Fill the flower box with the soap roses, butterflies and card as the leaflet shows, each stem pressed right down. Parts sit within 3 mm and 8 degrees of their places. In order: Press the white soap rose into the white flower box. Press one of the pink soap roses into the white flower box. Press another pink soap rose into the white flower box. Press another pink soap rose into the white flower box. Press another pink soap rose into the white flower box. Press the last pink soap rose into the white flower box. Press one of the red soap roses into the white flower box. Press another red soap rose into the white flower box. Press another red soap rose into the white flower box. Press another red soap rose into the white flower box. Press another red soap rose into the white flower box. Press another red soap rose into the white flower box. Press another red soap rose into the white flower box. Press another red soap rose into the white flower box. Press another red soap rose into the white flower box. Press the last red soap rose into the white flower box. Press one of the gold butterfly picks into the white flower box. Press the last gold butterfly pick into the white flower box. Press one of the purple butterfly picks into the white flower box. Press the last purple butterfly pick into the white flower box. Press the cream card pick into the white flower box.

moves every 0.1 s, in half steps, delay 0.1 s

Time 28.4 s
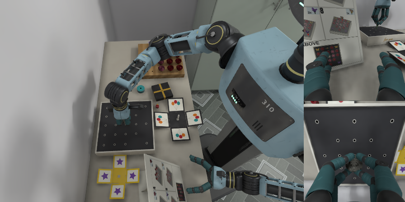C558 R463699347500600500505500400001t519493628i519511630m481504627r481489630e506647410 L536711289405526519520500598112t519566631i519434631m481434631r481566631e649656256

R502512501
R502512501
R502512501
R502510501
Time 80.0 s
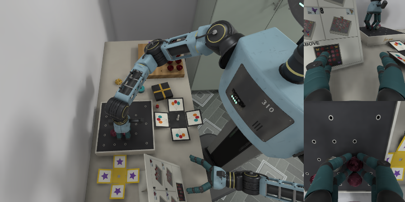C558 R464706335500600500505500400010t518487630i519514629m481511630r481490630e501647401 L536711289405526519520500598112t519566631i519434631m481434631r481566631e649656256

R503498500i502488495m502495498r502509496
Ri502488495m502495498r502509496
Ri502488495m502495498r502509496
Ri502488495m502495498r502509496
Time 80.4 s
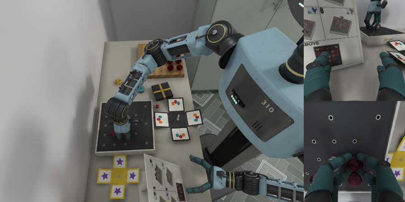C558 R463705335500600500505500400011t519487630i519514630m481511630r481489630e501647401 L536711289405526519520500598112t519566631i519434631m481434631r481566631e649656256

Ri502488495m502495498r502509496
Ri502489496m502495499r502508497
Rt500503499i501495498m501498499r501504498
Rt500499500i500501500m500501500r500499500
R504500501t500497500i500502500m500502500r500498500
Rt500496500i500504500m500504500r500496500
Rt500493500i500507500m500509500r500490500
Rt500494501i500509501m500511501r500489500
Rm500512501
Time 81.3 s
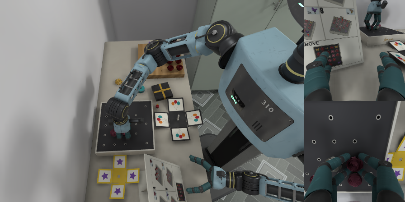C558 R464706335500600500505500400019t519482630i519518630m481514630r481485630e502647401 L536711289405526519520500598112t519566631i519434631m481434631r481566631e649656256

Ri500501501m500507501r500497500
Rm500501501
hold
hold
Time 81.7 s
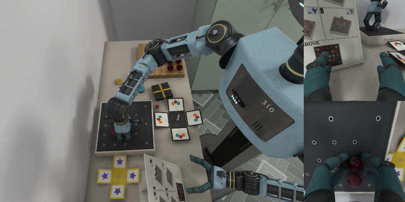C558 R464706335500600500505500400028t519478631i519523631m481524631r481478630e502647401 L536711289405526519520500598112t519566631i519434631m481434631r481566631e649656256

hold
R503486500m500499500r500500501
R504470501
R504450505
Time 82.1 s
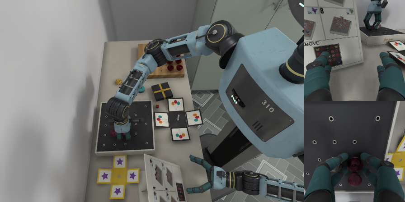C558 R464704335500600500505500400027t519478631i519522631m481522631r481478631e501647402 L536711289405526519520500598112t519566631i519434631m481434631r481566631e649656256

R503436515
R510442543
R520456576
R531476601
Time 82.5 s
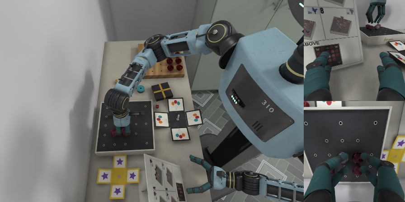C558 R465695339499600500505500400027t519478631i519522631m481522631r481478631e501644405 L536711289405526519520500598112t519566631i519434631m481434631r481566631e649656256

R537486616
R542494623
R544496624
R544498624
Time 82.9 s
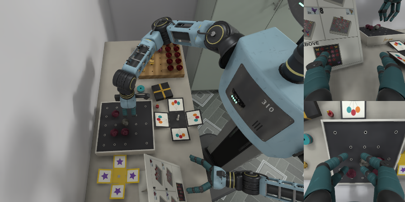C558 R472692362499600500505500400027t519478631i519522631m481522631r481478631e512632427 L536711289405526519520500598112t519566631i519434631m481434631r481566631e649656256

R542498620
R542500623
R542498623
R543498626
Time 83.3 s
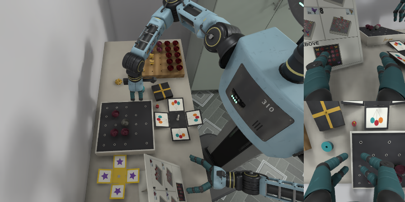C558 R478693380499600500505500400027t519478631i519522631m481522631r481478631e520617438 L536711290405526519520500598112t519566631i519434631m481434631r481566631e649656256

R541500627
R541498624e560394503
R541496622
R541496622
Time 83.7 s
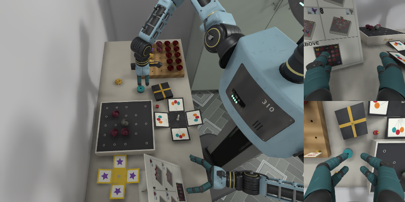C558 R486693405500600499505499400027t519478631i519522631m481522631r481478631e534590441 L536711289405526519520500598112t519566631i519434631m481434631r481566631e649656256

R541498624
R538498625501500498500
R538496622
R536498621
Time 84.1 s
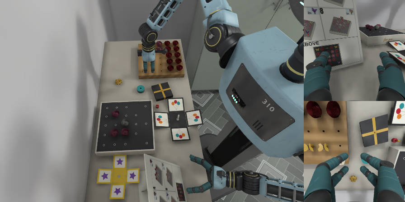C558 R491692424500600499505499400027t519478631i519522631m481522631r481478631e540583440 L536711290405526519520500598112t519566631i519434631m481434631r481566631e649656256

R536502621
R536502621
R535502619
R536504618
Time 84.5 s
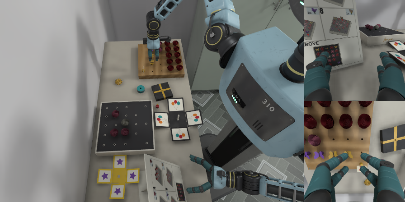C558 R497693446500600499505499400027t519478631i519522631m481522631r481478631e547581440 L536711290405526519520500598112t519566631i519434631m481434631r481566631e649656256

R538508615
R537516609
R535522599
R528530579
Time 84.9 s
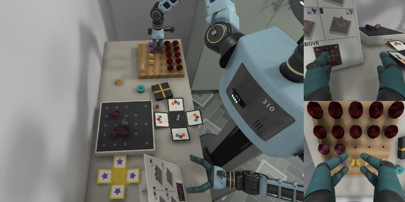C558 R504695466500600499505499400027t519478631i519522631m481522631r481478631e551585442 L536711290405526519520500598112t519566631i519434631m481434631r481566631e649656256

R520536556
R510534530
R503528510
R500516500
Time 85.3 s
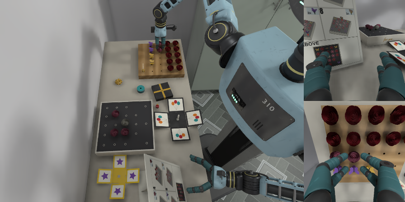C558 R507701476500600499505499400027t519478631i519522631m481522631r481478631e551591445 L536711290405526519520500598112t519566631i519434631m481434631r481566631e649656256

hold
hold
R500500497
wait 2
R500502497
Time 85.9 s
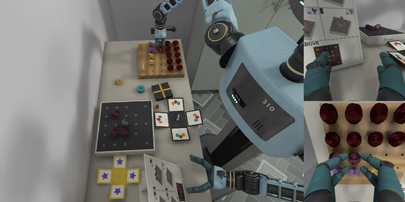C558 R507703476500600500505500400027t519478631i519522631m481522631r481478631e550592445 L536711290405526519520500598112t519566631i519434631m481434631r481566631e649656256

R500506497
R501510498
R500512500
R500514500
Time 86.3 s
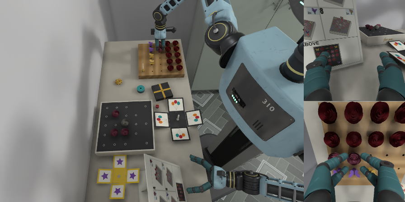C558 R507704476500600500505500400027t519478631i519522631m481522631r481478631e549594445 L536711290405526519520500598112t519566631i519434631m481434631r481566631e649656256

R500512500
R500512500
R502510501
R502512501
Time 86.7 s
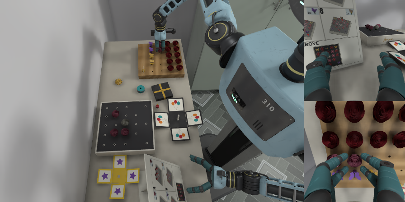C558 R507706476500600500505500400027t519478631i519522631m481522631r481478631e548595445 L536711290405526519520500598112t519566631i519434631m481434631r481566631e649656256

R501512498
R500512497
R500508497
hold
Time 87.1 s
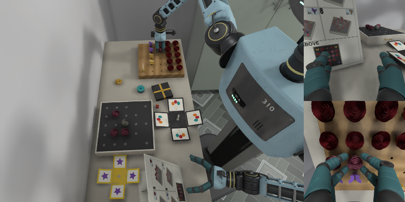C558 R507709476500600500505500400027t519478631i519522631m481522631r481478631e547596446 L536711290405526519520500598112t519566631i519434631m481434631r481566631e649656256

hold
R501500498
hold
Rt500504500i500497500m500496500r500504500
Rt500505500i500496500m500495500r500506500
Rt500505500i500496500m500495500r500506500
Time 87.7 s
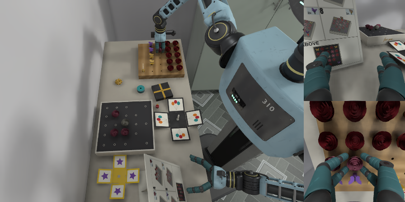C558 R507709476500600500505500400022t519481631i519520631m481519631r481480631e547597446 L536711290405526519520500598112t519566631i519434631m481434631r481566631e649656256

Rt500505500i500496500m500495500r500506500
Rt500505500i500496500m500495500r500506500
Rt500505500i500496500m500495500r500506500
Rt500501500i500499500m500498499r500502499
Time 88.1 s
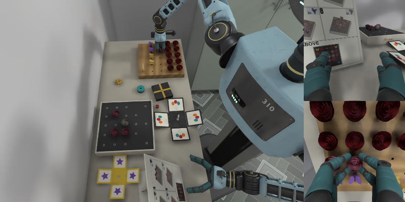C558 R507709476500600500505500400015t519486631i519517631m481516632r481485632e547597446 L536711290405526519520500598112t519566631i519434631m481434631r481566631e649656256

Rt500503498i500494498m500493497r500507497
Rt500506497i500489496m500488495r500511495
Rt500509496i500487495m500486494r500514494
Rt500507497m500488495r500512495
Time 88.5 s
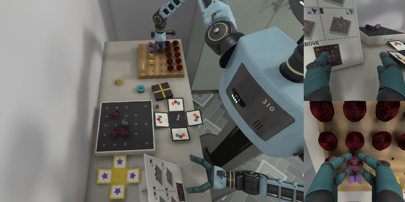C558 R507709476500600500505500400010t519488630i519515630m481512630r481488631e547597446 L536711290405526519520500598112t519566631i519434631m481434631r481566631e649656256

hold
Rr500511495
hold
hold
R500498497
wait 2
R500490497
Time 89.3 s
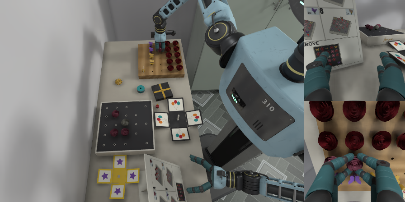C558 R507709476500600500505500400005t519492628i519514630m481507628r481489630e547597446 L536711290405526519520500598112t519566631i519434631m481434631r481566631e649656256

R500478497
R501462498
R501446498
R499430494
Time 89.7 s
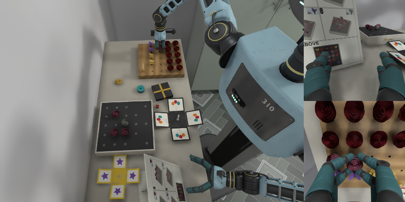C558 R507705476500600500505500400005t519492628i519514630m481507628r481489630e548595445 L536711290405526519520500598112t519566631i519434631m481434631r481566631e649656256

R494418485
R483418459m500495498
R474426432
R463448406
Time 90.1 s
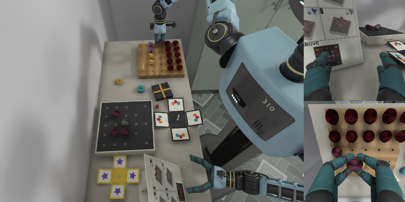C558 R505692472500600500505500400005t519492628i519514630m481507628r481489630e554587443 L536711290405526519520500598112t519566631i519434631m481434631r481566631e649656256

R458468390e486462482
R454486382
R454494379
R455496378
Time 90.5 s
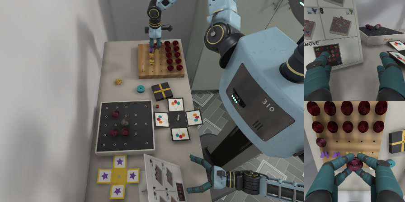C558 R498686454500600501505501400005t519492628i519514630m481507628r481489630e552579440 L536711290405526519520500598112t519566631i519434631m481434631r481566631e649656256

R457498379
R457500382
R457504382
R456502383
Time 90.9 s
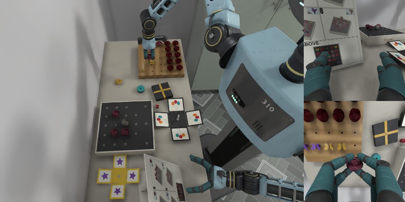C558 R490686433501600501505501400005t519492628i519514630m481507628r481489630e546578439 L536711290405526519520500598112t519566631i519434631m481434631r481566631e649656256

R454502382
R454500382
R456502383
R458502387
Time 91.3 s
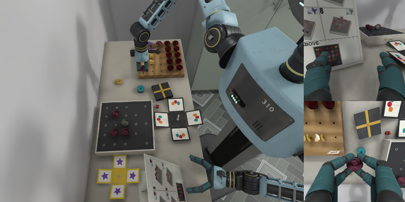C558 R482687413501600500505500400005t519492628i519514630m481507628r481489630e537584440 L536711290405526519520500598112t519566631i519434631m481434631r481566631e649656256

R459500388
R458500387
R456500383
R455500380
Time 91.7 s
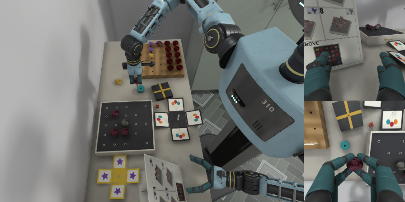C558 R475687393501600500505500400005t519493628i519514630m481506628r481489630e527599441 L536711290405526519520500598112t519566631i519434631m481434631r481566631e649656256

R458498380
R459500383
R461504387
R465514401500500503500
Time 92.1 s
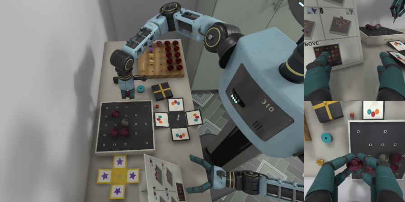C558 R466687370501600500505500400005t519493628i519514630m481506628r481489630e514632430 L536711290405526519520500598112t519566631i519434631m481434631r481566631e649656256

R472524418
R483536447
R493542472
R500538490
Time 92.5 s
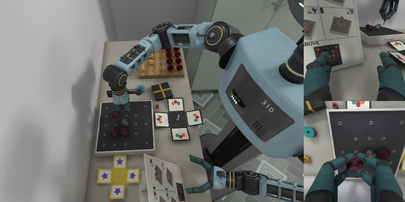C558 R462692360501600500505500400004t519493628i519513630m481506628r481489630e509640420 L536711289405526519520500598112t519566631i519434631m481434631r481566631e649656256

R502530497
hold
hold
hold
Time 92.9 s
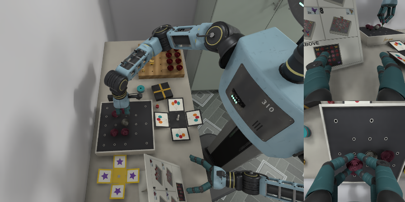C558 R462697359500600500505500400004t519493628i519513630m481506628r481489630e509642419 L536711289405526519520500598112t519566631i519434631m481434631r481566631e649656256

hold
hold
hold
R502500501
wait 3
R504500501
R506500502
R509502502
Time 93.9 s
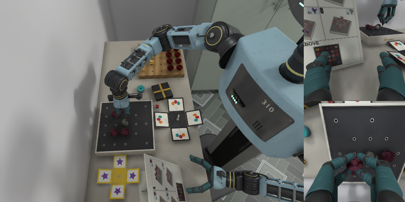C558 R462697359500600500505500400004t519493628i519513630m481506628r481489630e510642419 L536711289405526519520500598112t519566631i519434631m481434631r481566631e649656256

R507502500
hold
hold
hold
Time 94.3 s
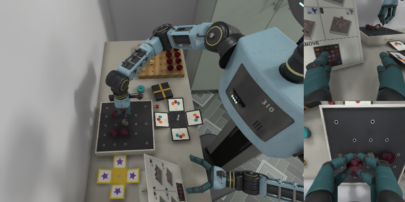C558 R463697359500600500505500400004t519493628i519513630m481506628r481489630e510642420 L536711289405526519520500598112t519566631i519434631m481434631r481566631e649656256

R503502500
R501504498
R501508498
R501508498
R504508498
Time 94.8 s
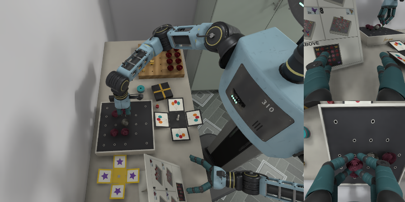C558 R463699359500600500505500400004t519493628i519513630m481506628r481489630e510642419 L536711289405526519520500598112t519566631i519434631m481434631r481566631e649656256

R504508498
R503508500
R503510500
R503512500
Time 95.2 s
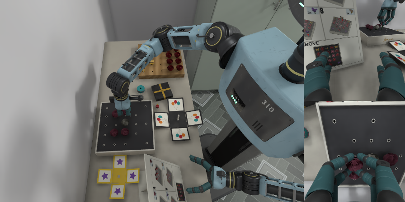C558 R463700359500600500505500400004t519493628i519513630m481506628r481489630e510643419 L536711289405526519520500598112t519566631i519434631m481434631r481566631e649656256

R503514500
R503514500
R504514501
R504514501
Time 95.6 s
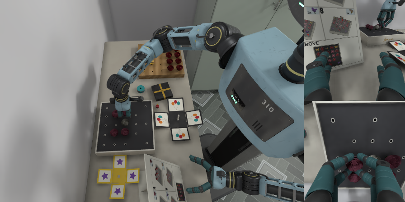C558 R463702359500600500505500400004t519493628i519513630m481506628r481489630e510644419 L536711289405526519520500598112t519566631i519434631m481434631r481566631e649656256

R503514500
R504512498
R504510498
R503508500
